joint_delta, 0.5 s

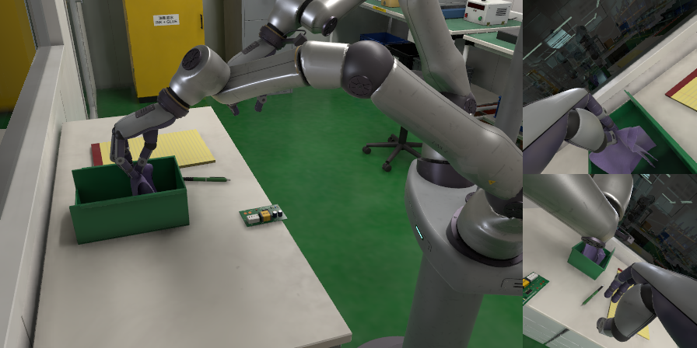R joints -34 28 97 -41 35 39, 551 -14 180, -1 0 -100, 94 34 -1, 38, tips 16 25 137, 25 79 138, 5 79 138, -14 79 134. L joints -15 52 66 -68 43 73, 762 176 114, 15 5 -99, -93 -34 -16, 0, tips 14 -44 137, 23 -58 139, 6 -58 139, -12 -53 134. Camera 444 987 568, 6 -87 -49, -100 -7 0

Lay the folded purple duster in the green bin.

R500500500501500499501t500500500i500500500m500500500r500500500 L553576461330434626500t508458477i498527487m500514492r500499500
